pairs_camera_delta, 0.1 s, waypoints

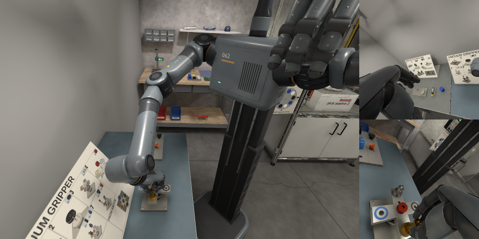R -106 269 660, -4 86 51, 75 -31 59, 12, tips 17 32 125, 25 61 125, 6 59 125, -13 40 67. L 177 -91 250, -4 86 51, 74 -31 59, 96, tips 17 13 122, 29 -106 123, 6 -107 125, -18 -107 121. Base. Camera 700, 4 -86 -51

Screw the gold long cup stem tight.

R: position x=+0 y=-1 z=+1 rotation rx=+0.5 ry=-4.9 rz=-2.5 grip=-12 thumb thumb_x=+0 thumb_y=+7 thumb_z=-2 index index_x=+0 index_y=-2 index_z=-1 middle middle_x=+0 middle_y=-2 middle_z=+0 ring ring_x=+0 ring_y=+0 ring_z=-1 | L: position x=+1 y=-1 z=+1 | base forward=+0 left=+0 turn_left=+0.0
